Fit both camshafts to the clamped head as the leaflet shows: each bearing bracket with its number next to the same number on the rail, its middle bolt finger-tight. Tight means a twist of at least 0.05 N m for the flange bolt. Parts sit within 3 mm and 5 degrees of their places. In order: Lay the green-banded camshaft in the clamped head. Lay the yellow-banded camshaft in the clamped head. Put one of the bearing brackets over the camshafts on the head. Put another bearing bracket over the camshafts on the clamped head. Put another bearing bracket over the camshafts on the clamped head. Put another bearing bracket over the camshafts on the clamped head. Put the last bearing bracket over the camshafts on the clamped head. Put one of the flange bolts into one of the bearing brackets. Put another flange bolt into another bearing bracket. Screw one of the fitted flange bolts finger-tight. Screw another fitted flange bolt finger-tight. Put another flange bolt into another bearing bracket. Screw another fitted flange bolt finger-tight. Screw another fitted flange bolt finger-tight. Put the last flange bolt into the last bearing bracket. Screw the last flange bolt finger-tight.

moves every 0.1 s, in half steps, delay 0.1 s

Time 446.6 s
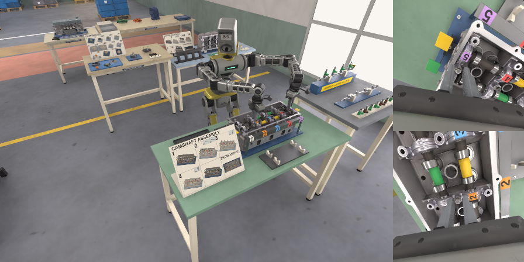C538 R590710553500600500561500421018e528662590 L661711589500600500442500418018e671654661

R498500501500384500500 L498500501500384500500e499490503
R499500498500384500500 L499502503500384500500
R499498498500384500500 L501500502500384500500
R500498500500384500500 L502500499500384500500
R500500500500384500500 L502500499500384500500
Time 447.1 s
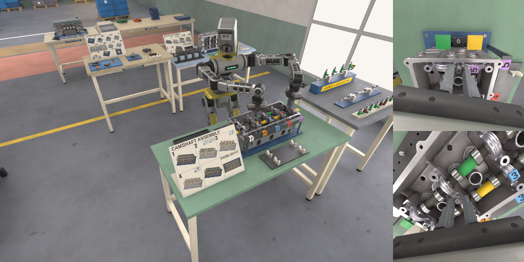C538 R590710553500600500599500517018e528662590 L661711590500600500545500411018e671652661

R500502500500384500500 L500500500500384500500
R500500500500384500500 L500498500500384500500e496486500
R500500500500384500500 L500498500500384500500
R502500499500382500500 L499498498500382500500
R502500499500382500500 L500502500500382500500
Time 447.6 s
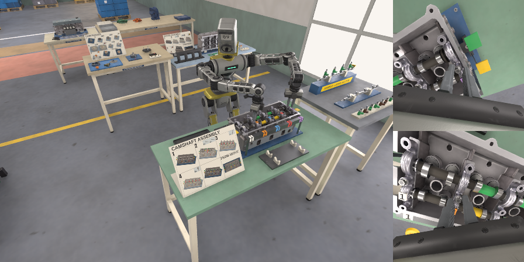C538 R590710553500600500530500595018e529662590 L661711590500600500600500499018e670650661

R500500500500384500500 L500502500500384500500
R498500501500384500500 L500500500500384500500
R498500501500384500500 L499500498500384500500e495486498
R500500500502384499500 L500502500500384500500e495484498
R499500498502384499500 L500500500500384500500
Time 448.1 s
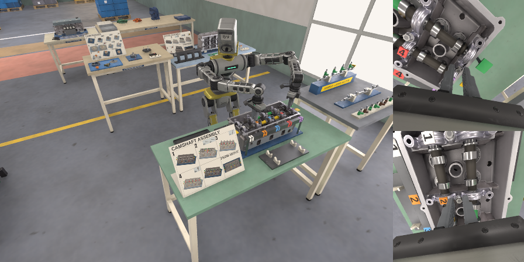C538 R590710553500600500429500571018e528662590 L661711589500600500547500588018e669647661

R500502500500384500500 L498500501500384500500
R500502500500384500500 L498500501502384499500
R500500500500402500500 L500500500500402500500
R500500500500446500500 L502500499500446500500
hold
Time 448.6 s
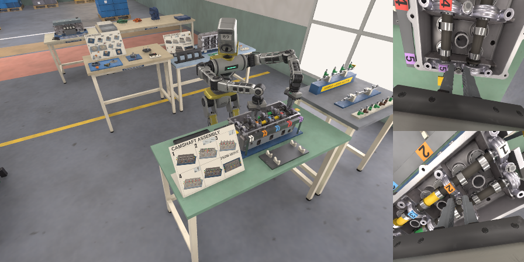C538 R590710553500600500402500481018e528662590 L661711589500600500453500588018e668645661

hold
R500500500500500500482 L500500500500500500482
hold
hold
L499500498
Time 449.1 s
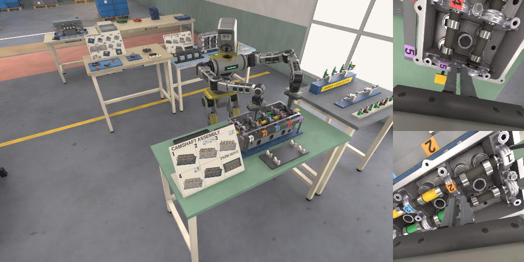C538 R590710553500600500402500478009e528662590 L661711590500600500451500587009e668645660

R502500499500504500500 L499500498500504500500
R502500499500540500500 L499500498500540500500
R502500499500586500500 L499500498500586500500
R502500499500610500500 L499500498500610500500e503506501
R503500501500616500500 L499500498500616500500e503506501
R503500501499618498500 L500500500500618500500e503508501
